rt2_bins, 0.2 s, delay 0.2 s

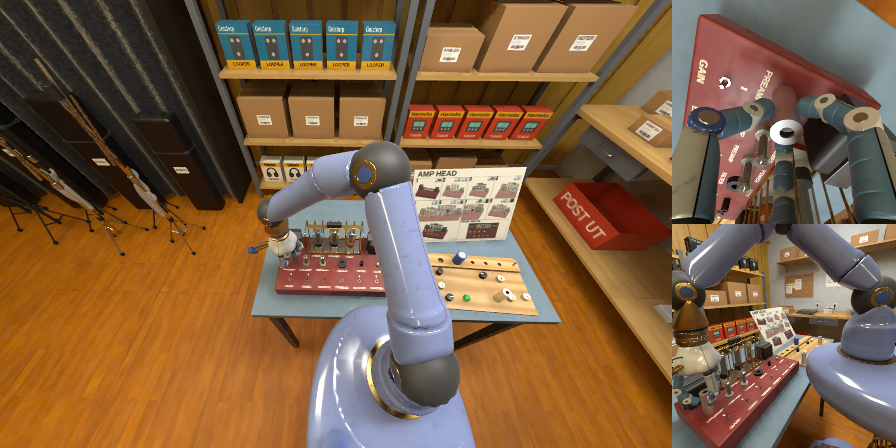R 404 319 105, 4 1 -100, 100 -9 4, 25, tips 0 -19 146, 19 11 146, -18 11 146. Base. Head 0 52. Camera 15 151 793, 61 0 -79, 0 -100 0

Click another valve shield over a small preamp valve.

0 127 126 146 128 128 128 186 128 127 128 128 128 128 127 128 128 128 128 128 128 128
